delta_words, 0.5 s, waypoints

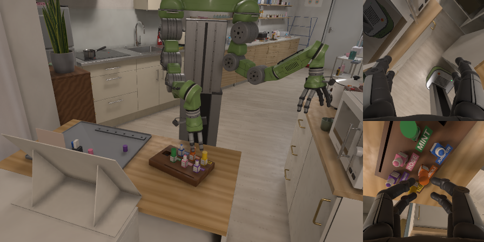R 90 567 931, 17 99 1, 3 -1 100, 31, tips 18 -23 146, 18 24 146, -18 23 146, -18 -23 147. L 638 419 1071, 14 98 -15, -91 6 -41, 126, tips 18 74 147, 18 -74 147, -18 -74 147, -18 74 147. Base. Camera 672, 2 43 90, 100 -4 0

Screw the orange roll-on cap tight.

R left 8 down 4 away 15 ccw 59 tipright 1 close 1t500500500i500500500m500499499r500500500 L left 1 cw 1 B500499500
